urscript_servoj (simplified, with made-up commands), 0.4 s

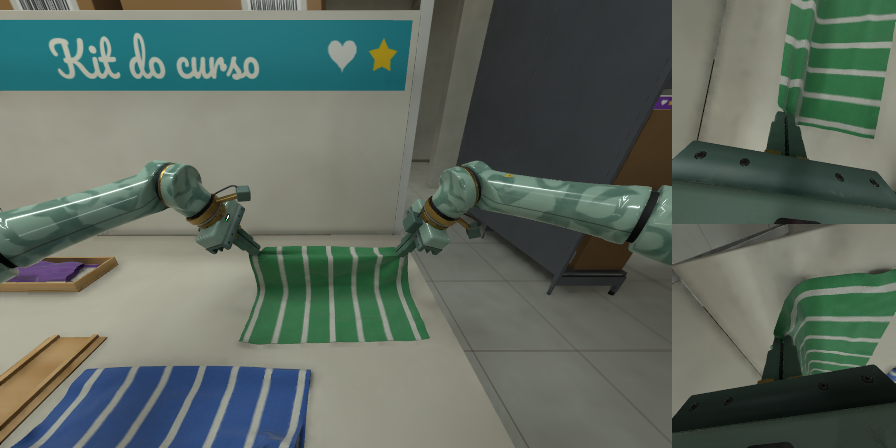R joints 125 34 -106 75 -91 68 -74, 710 -159 922, 35 34 -87, -93 0 -38, 2. L joints 115 42 -88 77 -100 78 98, 702 194 934, 35 -42 -84, -92 0 -39, 2. Torso joints 159. Base. Head 0 26. Camera 246 0 1220, 90 0 -44, 0 -100 0
right: servoj([2.1840, 0.5885, -1.8499, 1.3167, -1.5854, 1.1943, -1.2954])
right: rq_move(251)
left: servoj([2.0117, 0.7250, -1.5364, 1.3515, -1.7414, 1.3529, 1.7146])
left: rq_move(251)
set_torso([0.159])
set_base([0.000, 0.000, 0.0000])
set_head([-0.0007, 0.4523])

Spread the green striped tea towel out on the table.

right: servoj([2.2027, 0.6931, -1.8747, 1.5522, -1.6750, 1.1133, -1.1241])
right: rq_move(255)
left: servoj([2.0035, 0.8561, -1.5593, 1.6078, -1.7844, 1.2679, 1.8722])
left: rq_move(254)
set_base([0.000, 0.000, -0.0001])
set_head([-0.0006, 0.4544])
